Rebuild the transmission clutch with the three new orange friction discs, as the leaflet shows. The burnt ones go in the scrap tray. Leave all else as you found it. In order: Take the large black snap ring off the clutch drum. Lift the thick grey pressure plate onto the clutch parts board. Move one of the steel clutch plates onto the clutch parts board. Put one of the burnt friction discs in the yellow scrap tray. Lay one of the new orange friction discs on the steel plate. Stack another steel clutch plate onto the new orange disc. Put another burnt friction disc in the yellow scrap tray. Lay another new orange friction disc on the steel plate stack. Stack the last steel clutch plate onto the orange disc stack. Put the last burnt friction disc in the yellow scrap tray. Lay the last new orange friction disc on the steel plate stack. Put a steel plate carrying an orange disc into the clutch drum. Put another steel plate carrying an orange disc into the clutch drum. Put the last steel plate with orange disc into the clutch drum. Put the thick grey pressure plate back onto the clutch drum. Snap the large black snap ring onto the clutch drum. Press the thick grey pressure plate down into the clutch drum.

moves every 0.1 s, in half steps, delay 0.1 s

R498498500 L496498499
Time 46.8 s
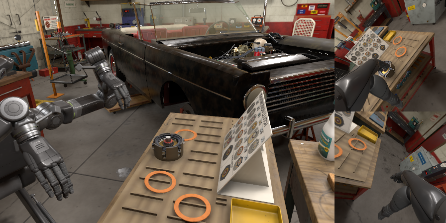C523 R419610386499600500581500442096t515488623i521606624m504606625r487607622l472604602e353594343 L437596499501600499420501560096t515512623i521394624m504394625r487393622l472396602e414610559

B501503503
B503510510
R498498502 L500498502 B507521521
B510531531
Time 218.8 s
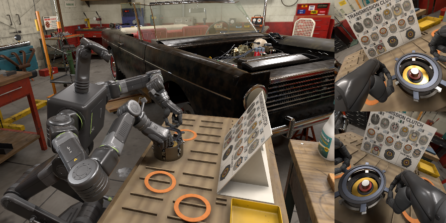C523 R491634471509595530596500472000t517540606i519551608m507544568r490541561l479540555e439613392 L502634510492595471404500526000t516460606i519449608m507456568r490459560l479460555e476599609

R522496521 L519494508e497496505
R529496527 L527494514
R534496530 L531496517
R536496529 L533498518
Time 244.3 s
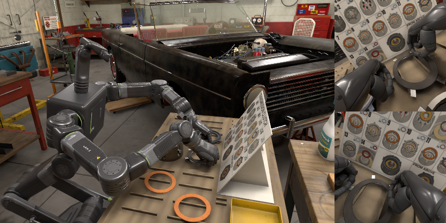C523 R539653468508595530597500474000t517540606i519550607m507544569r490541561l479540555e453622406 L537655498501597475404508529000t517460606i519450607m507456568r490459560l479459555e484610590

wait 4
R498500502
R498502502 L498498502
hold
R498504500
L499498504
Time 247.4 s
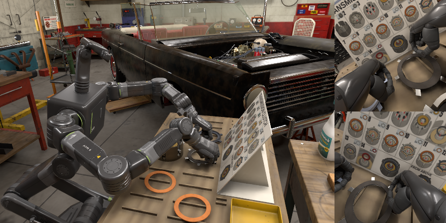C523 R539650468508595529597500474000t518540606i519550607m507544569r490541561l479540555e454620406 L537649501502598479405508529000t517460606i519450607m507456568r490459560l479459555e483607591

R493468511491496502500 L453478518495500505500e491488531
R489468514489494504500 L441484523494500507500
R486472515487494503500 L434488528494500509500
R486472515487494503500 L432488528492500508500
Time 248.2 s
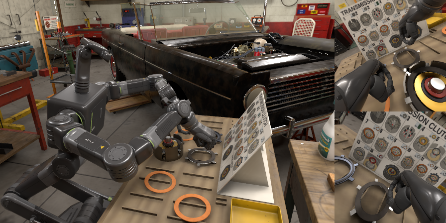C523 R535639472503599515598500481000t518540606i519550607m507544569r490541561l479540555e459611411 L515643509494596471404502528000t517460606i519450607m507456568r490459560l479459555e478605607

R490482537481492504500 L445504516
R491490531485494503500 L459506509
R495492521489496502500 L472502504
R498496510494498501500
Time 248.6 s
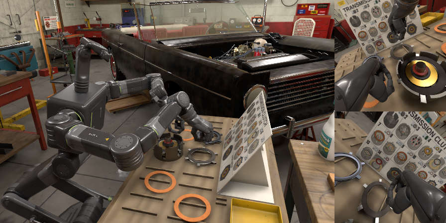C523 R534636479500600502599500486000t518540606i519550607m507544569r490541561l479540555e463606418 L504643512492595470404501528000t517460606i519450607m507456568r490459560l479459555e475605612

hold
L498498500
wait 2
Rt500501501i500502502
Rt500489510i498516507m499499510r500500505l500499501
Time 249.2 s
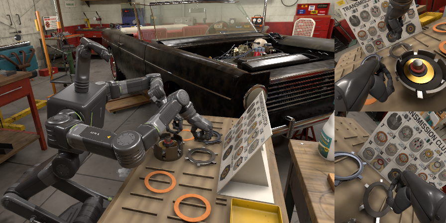C523 R534635480500600499599500486000t518540606i519550607m507544569r490541561l479540555e464606420 L502644512492595470404501528000t517460606i519450607m507456568r490459560l479459555e475605612

Rt499458517i495550511m498519535r499506530l502496514
Rt497437506i501563503m497560544r497542552l498515542
Rt497442491i503554493m498578527r494580539l493557544
Rt496465485i503526492m500559505r498579511l490583514
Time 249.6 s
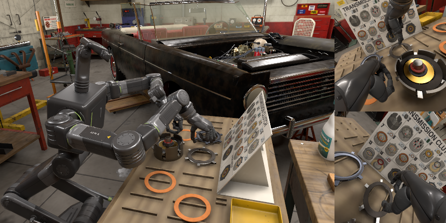C523 R534635480500600500599500486065t516501623i516597619m504564606r488548595l480537576e464606420 L502644512492595471404501528000t517460606i519450607m507456568r490459560l479459555e475605612

Rt500485490i503515492r502547491l492567486
Rt502493494i502508495m500513494r503513494l497531479
Rr501507496
Rt500498498
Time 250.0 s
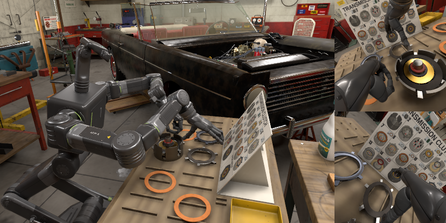C523 R534635480500600500599500486096t515465608i521628608m504625611r487626607l469621588e464606420 L502644512492595471404501528000t517460606i519450607m507456568r490459560l479459555e475605612

Rt500505505i500495504m500497504r500497503l502496504
Rt500505505
R498502500i500495504m500496504r500495504
R500504500t500503502i500496503m500495504r500496504
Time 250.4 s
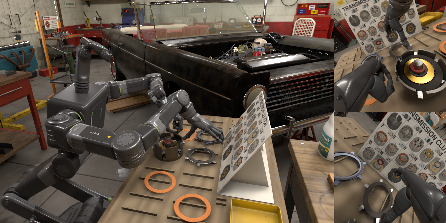C523 R534635480500600500599500486096t515468611i521626610m504627612r488626608l472617592e464606420 L502644512492595471404501528000t517460606i519450607m507456568r490459560l479459555e475605612

R500508498t500503502i500497503
R500512500t500503502i500497503
R498520500t500501500i500499500m500499500r500499500
R498524500i500499501m500499501
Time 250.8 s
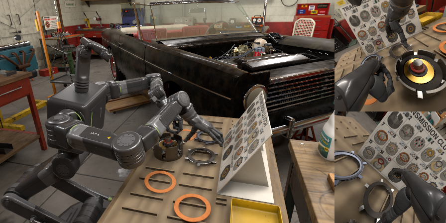C523 R534637480500600500599500486096t515472614i521622614m504622615r488622612l472616594e464606420 L502644512492595471404501528000t517460606i519450607m507456568r490459560l479459555e475605612

R498524498t500501500i500499501
R498524498t501504502i500496502m500498501
R496522499t501499500i501500500m500500499
R496522499i500501499m500501499
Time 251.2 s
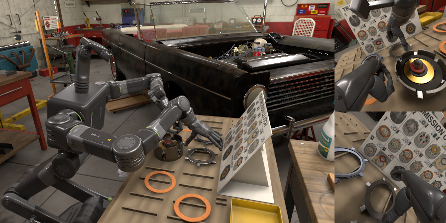C523 R534643480500600500599500487096t514474615i521619615m504621616r488622612l472616594e464609419 L502644512492595471404501528000t517460606i519450607m507456568r490459560l479459555e475605612

R496520499t500498499i500502499m500501500
R496520499
R496518501
R496520501
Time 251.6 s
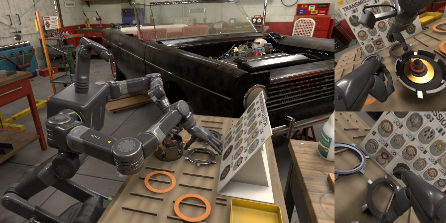C523 R534647479500600499599500486096t515473614i521621614m504621616r488622612l472616593e463611418 L502644512492595471404501528000t517460606i519450607m507456568r490459560l479459555e475605612

R498518500
R498512498
R498504500
hold
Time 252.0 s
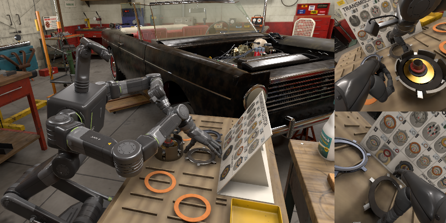C523 R533651479499600499599500486096t515473614i521621614m504621616r488622612l472616593e463613418 L502644512492595471404501528000t517460606i519450607m507456568r490459560l479459555e475605612

hold
R498498500
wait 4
R498498498
hold
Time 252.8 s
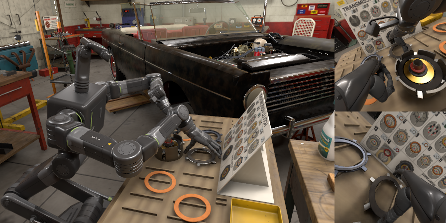C523 R533652480500600500599500486096t515473614i521621614m504621616r488622612l472616593e463614418 L502644512492595471404501528000t517460606i519450607m507456568r490459560l479459555e475605612

hold
hold
R498498502498500500500
R496500501496500499500
R496500501496500499500
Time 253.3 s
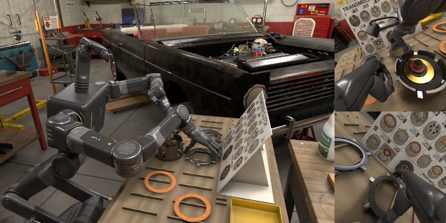C523 R533652479500600499599500486096t515473614i521621614m504621616r488622612l472616593e463614418 L502644512492595471404501528000t517460606i519450607m507456568r490459560l479459555e475605612

R496500499496500499500
R496500499496500499500
hold
hold
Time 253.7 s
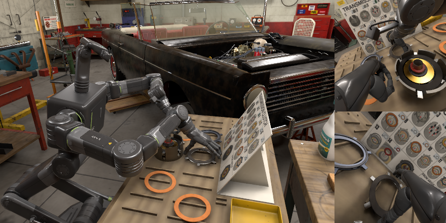C523 R533652479500600496599499487096t515473614i521621614m504621616r488622612l472616593e463613419 L502644512492595471404501528000t517460606i519450607m507456568r490459560l479459555e475605612

hold
Rt500504503i500496504m500494504r500495504l500494505
Rt500511507i500490507m500489507r500490507l500490508
Rt500511507i500487508m500488508r500488508l500495504
Rt500508505i500493504m500495503r500495503l500496503
Rt500499499i500498500m500500499r500495503
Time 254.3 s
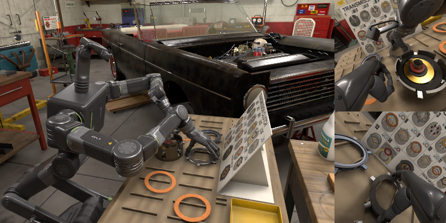C523 R533652479500600496599499486096t515480619i521613620m504613622r488613618l472607600e463613419 L502644512492595471404501528000t517460606i519450607m507456568r490459560l479459555e475605612

Rt500500498i500497500
Rt500503499i500496501m500499499
Rt500505501m500498501
Rt500507502i500494503m500495502r500497500l500498502
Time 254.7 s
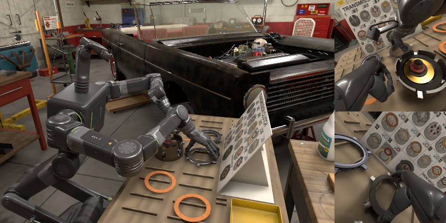C523 R533653479500600496599499486096t515479618i521612620m504612621r488608621l472605601e463613419 L502644512492595471404501528000t517460606i519450607m507456568r490459560l479459555e475605612

Rt500506502i500493503
Rr500499500
Rt499505502r500497501
hold
hold
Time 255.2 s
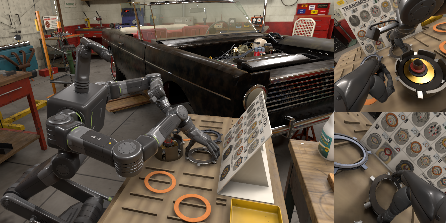C523 R533652479500600496599499487096t516481619i521613621m504612622r488607621l472603603e463613419 L502644512492595471404501528000t517460606i519450607m507456568r490459560l479459555e475605612

R498496500
hold
R498492500
R498490500
R498488500
R498488500
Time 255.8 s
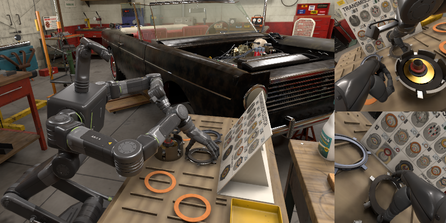C523 R533652479500600496599499486096t516481619i521612621m504612623r487606621l472603603e463613419 L502644512492595471404501528000t517460606i519450607m507456568r490459560l479459555e475605612

R498490500t498505501
R498492500
hold
hold
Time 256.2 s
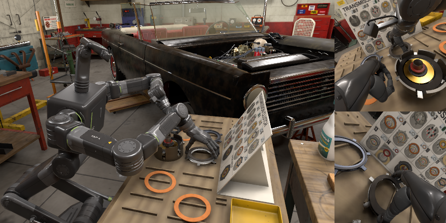C523 R533650479500600496599499486096t515481619i521612621m504612623r487606621l472603603e463612419 L502644512492595471404501528000t517460606i519450607m507456568r490459560l479459555e475605612

hold
R498494500
R498490498
R497484495
R495480493
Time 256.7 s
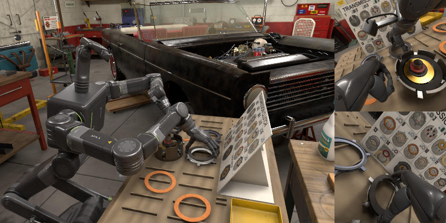C523 R533649479500600496599499487096t515481619i521612621m504612623r487606621l472603603e463612419 L502644512492595471404501528000t517460606i519450607m507456568r490459560l479459555e475605612

R495474487
R495470478500502500500t497505502i499494503m500497501r501498501
R494472462500506500500
R492478447500508498500
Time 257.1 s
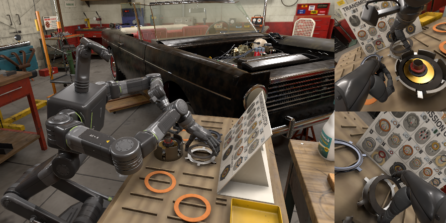C523 R532645476500600496599499486096t515481619i521612621m504612623r488606621l472603603e462610417 L502644512492595470404501528000t517460606i519450607m507456568r490459560l479459555e475605612

R487486431500508498500
R483488420498510498500
R481492414498512498500t500505501i500495501
R481494412498514498500t502505501i500494502m500495502r499501499l500502499
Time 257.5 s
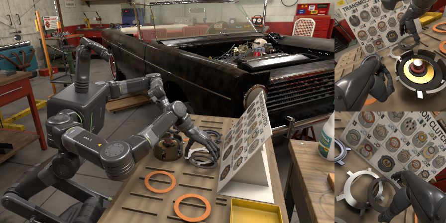C523 R530642461501600496598498479096t513485621i521607623m504609623r488605622l472603603e456608408 L502644512492595470404501528000t517460606i519450607m507456568r490459560l479459555e475605612

R481498412500514498500r499502499
R501498521500496500500t501500502i500502500m500500501r499503499l500502499
Rt501502502i500501500m500501500
Rt501507502i500498500m500499500
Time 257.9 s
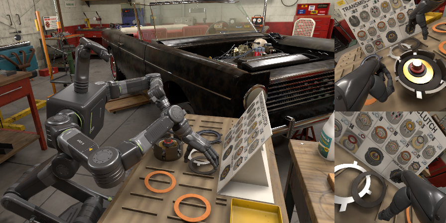C523 R529641455502600496597497477096t514487622i521605624m504606625r487607621l472606601e450609401 L502643512492595471404501528000t517460606i519450607m507456568r490459560l479459555e475605612

Rt500508502i500496501
Rt500506502
Rt500496500i500502500r500498500l500498501
Rt500492498i500505499m500502500r501500500l500499500
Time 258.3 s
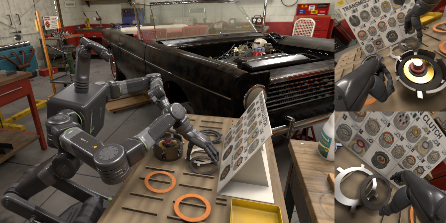C523 R529642457502600495597497477094t515495625i521602625m504605625r487608621l472606601e453608404 L502644512492595471404501528000t517460606i519450607m507456568r490459560l479459555e475605612

R500498502r500501500l500501500
hold
Rl500500501
Rl500500501
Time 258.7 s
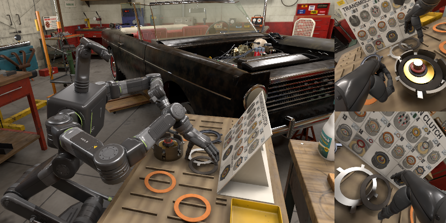C523 R529642457502600495597497477096t515487623i521606624m504607625r487608621l472606601e453608404 L502644512492595471404501528000t517460606i519450607m507456568r490459560l479459555e475605612

hold
hold
R499500504t500496498i500505498m500504498r500503498l500504497
R501502506502502500500t500490495i500509494m500510494r500508495l500509494
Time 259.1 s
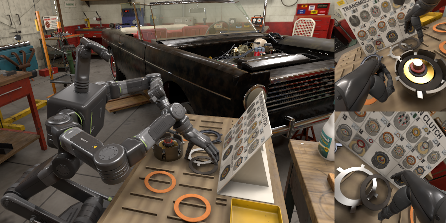C523 R529642457502600495597497477096t515487623i521606624m504607625r487608621l472605602e453608404 L502644512492595471404501528000t517460606i519450607m507456568r490459560l479459555e475605612

R502508509i500509494r500508495l500509494
R504510509502502500500t499494496i500507495m500506496r500506496
R506514512502502500500t500498498r500503498
R507514514504502501500
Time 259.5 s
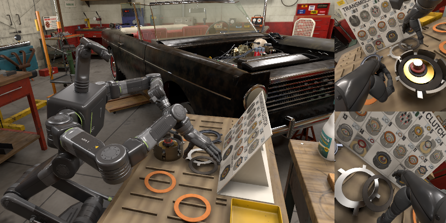C523 R530644459501600497597498476096t515477617i521616618m504617619r487617615l472614595e454609406 L502644512492595471404501528000t517460606i519450607m507456568r490459560l479459555e475605612

R507514514504502501500
R506512512
R504514509502502500500
R503514507
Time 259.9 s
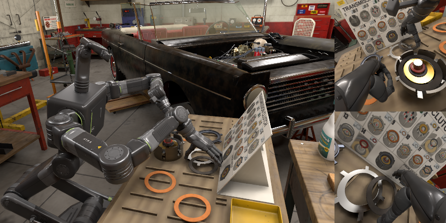C523 R532647461501600499597499475096t515477617i521617617m504617619r487618615l472614595e456611408 L502644512492595471404501528000t517460606i519450607m507456568r490459560l479459555e475605612

R499516504
R498516502
R498516500
R498514498
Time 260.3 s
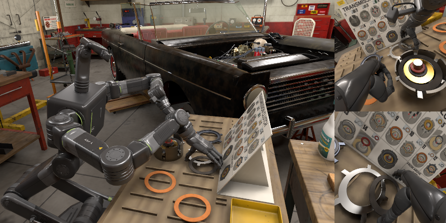C523 R532651462500600499597499474096t515477617i521617617m504617619r487618615l472614595e456613408 L502644512492595471404501528000t517460606i519450607m507456568r490459560l479459555e475605612

R498512500
R498506500
R500504502
R500502500i501500500
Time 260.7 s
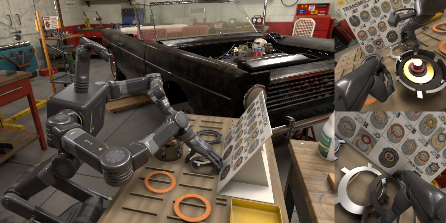C523 R532653462501600499597499474096t515477617i521617618m504617619r487618615l472614595e456614408 L502643512492595471404501528000t517460606i519450607m507456568r490459560l479459555e475605612

hold
Ri501501500
Rm500501500
Rt500504503i500496503m500496503r500496503l500495504
Ri500495503
R498500500t500504502i500494503m500495503r500495503l500495503
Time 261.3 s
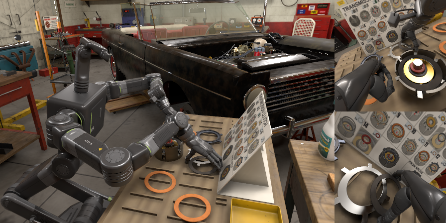C523 R532653462501600499597499474096t515479618i521614620m504615620r487616617l472612597e456614408 L502644512492595471404501528000t517460606i519450607m507456568r490459560l479459555e475605612

R498500502t500498499i500500499m500495503r500495503l500496503
Rt500500499i500498501m501500500r500494503l500496503
Rt500503500i500497501m500501499
Rt500504501i500496502m500500499
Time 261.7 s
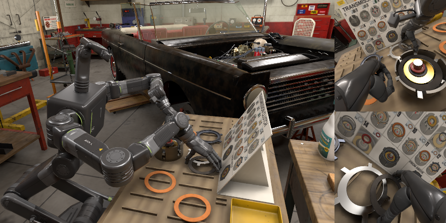C523 R532653462501600499597499474096t515478618i521613620m504612622r487609620l472606601e456614408 L502644512492595471404501528000t517460606i519450607m507456568r490459560l479459555e475605612

Rt500504502m500498501r500498501l500498501
hold
Rr501500500
Rm500499500
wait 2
R498496500
R496494501
R494490501
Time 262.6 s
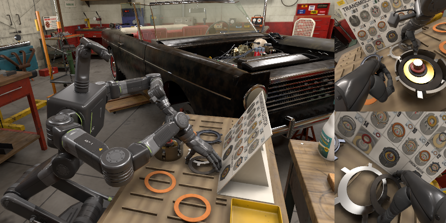C523 R532653462500600499597499474096t515480619i521613620m504613622r488609621l472604602e456614408 L502644512492595471404501528000t517460606i519450607m507456568r490459560l479459555e475605612

R494488501
R494488501
R496490501
Rr499499500
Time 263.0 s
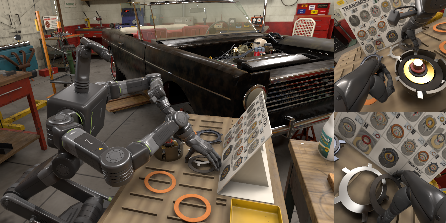C523 R531652462501600499597499474096t515480619i521613620m504613622r488609621l472604602e456613408 L502644512492595471404501528000t517460606i519450607m507456568r490459560l479459555e475605612

hold
hold
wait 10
R496494499
R496490499
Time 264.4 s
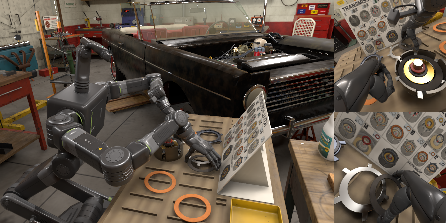C523 R531651462500600499597499474096t515480619i521613620m504613622r487608620l472604602e456613408 L502644512492595471404501528000t517460606i519450607m507456568r490459560l479459555e475605612

R495484497498500500500
R493478494
R491472486498502502500
R489470475496504501500
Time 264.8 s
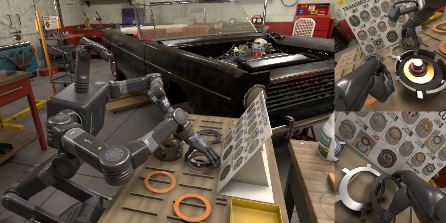C523 R530649461500600498597499474096t515480619i521613620m504613622r487608620l472604602e455612407 L502644512492595471404501528000t517460606i519450607m507456568r490459560l479459555e475605612

R488470462496506499500
R486474452496506499500
R486478437498506498500
R486484427498508498500
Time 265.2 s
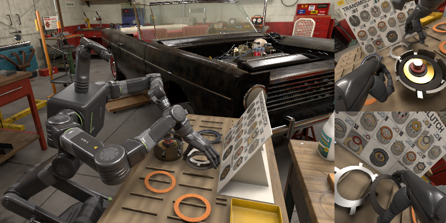C523 R529644456500600496596499471096t515480619i521613620m504613622r487608620l472604602e453609404 L502644512492595471404501528000t517460606i519450607m507456568r490459560l479459555e475605612

R485490421498508498500
R485492421498508498500
R484492418498510498500
R486490417499510496500
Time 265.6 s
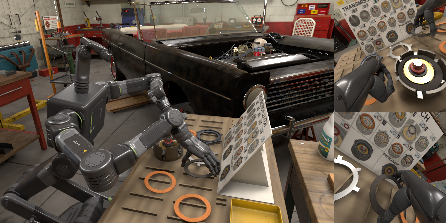C523 R526642439502600495594497466096t515480619i521613620m504613622r487608620l472604602e444608396 L502644512492595471404501528000t517460606i519450607m507456568r490459560l479459555e475605612

R490490418499510496500
R496492417497510495500
R504492419497510495500t499503500i499496502r501500500
R512492421497510495500
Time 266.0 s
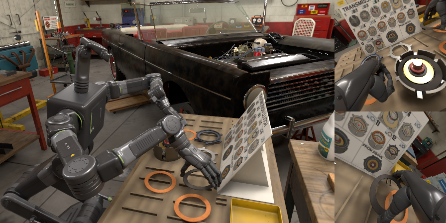C523 R524640422504600494591494459096t515480619i521613620m504613622r487608620l472604602e435608389 L502644512492595471404501528000t517460606i519450607m507456568r490459560l479459555e475605612

R518492422497510495500
R519494424497510495500
R523496425495512495500
R529496429495512493500
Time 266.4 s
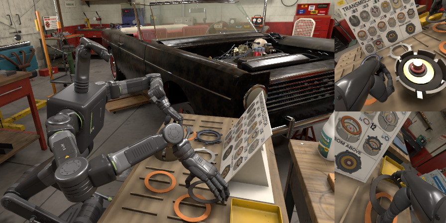C523 R528640405507599492588490453096t515480618i521613621m504613622r488609620l472604602e432608387 L502644512492595471404501528000t517460606i519450607m507456568r490459560l479459555e475605612

R533496436495510493500
R537494445497508495500
R547496457497506495500
R555498467495504495500
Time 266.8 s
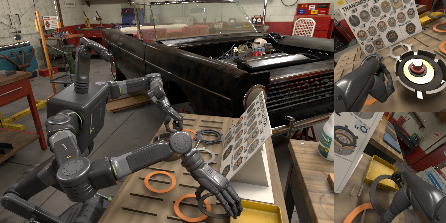C523 R534640392509599489584486448096t515480618i521613621m504613622r488609620l472604602e434609388 L502644512492595471404501528000t517460606i519450607m507456568r490459560l479459555e475605612

R561498475495504495500
R564496480495504495500
R563496484497504493500
R557498484497504493500
